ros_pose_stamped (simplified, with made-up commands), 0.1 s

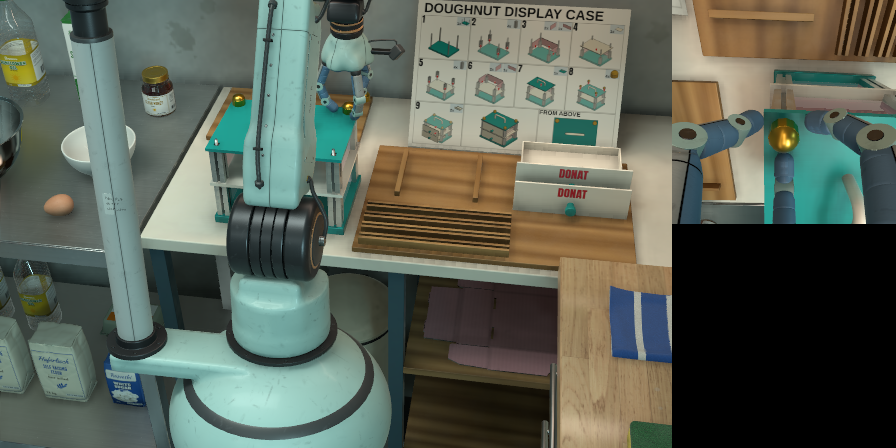R 475 -20 183, -1 0 -100, -87 49 1, 39, tips 0 -28 147, 23 14 147, -24 14 146. Base. Camera -1022 -283 1088, 77 15 -61, 17 -99 -3
pose: {position: {x: 0.4754, y: -0.0202, z: 0.1829}, orientation: {x: 0.507, y: -0.862, z: -0.002, w: 0.002}}
gripper: {position: 0.0394}
thumb: {thumb_x: 0.0000, thumb_y: -0.0277, thumb_z: 0.1465}
index: {index_x: 0.0235, index_y: 0.0145, index_z: 0.1467}
middle: {middle_x: -0.0241, middle_y: 0.0141, middle_z: 0.1463}
base: {forward: 0.0000, left: 0.0000, turn_left: 0.000}

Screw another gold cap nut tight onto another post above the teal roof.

pose: {position: {x: 0.4759, y: -0.0201, z: 0.1809}, orientation: {x: 0.586, y: -0.810, z: -0.002, w: 0.003}}
gripper: {position: 0.0328}
thumb: {thumb_x: 0.0000, thumb_y: -0.0242, thumb_z: 0.1460}
index: {index_x: 0.0200, index_y: 0.0120, index_z: 0.1458}
middle: {middle_x: -0.0206, middle_y: 0.0116, middle_z: 0.1458}
base: {forward: 0.0001, left: 0.0000, turn_left: 0.000}
